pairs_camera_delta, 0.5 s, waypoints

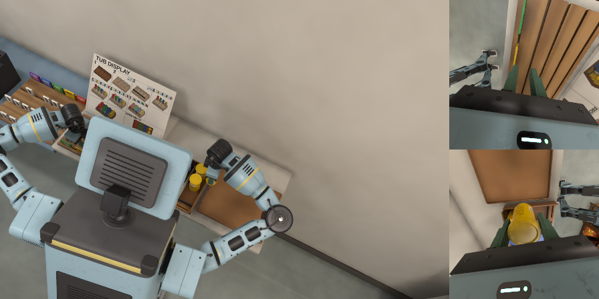R -47 105 1411, -14 47 87, -30 82 -49, 54. L -624 -35 1529, -14 47 87, 43 -76 49, 24. Base. Camera 2335, 14 -48 -86

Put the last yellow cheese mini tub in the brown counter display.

R: position x=-44 y=+11 z=-12 rotation rx=+7.4 ry=-25.7 rz=-46.4 grip=-8 | L: position x=+0 y=+0 z=+0 rotation rx=-0.1 ry=+0.1 rz=-0.1 | base forward=+0 left=+0 turn_left=+0.0
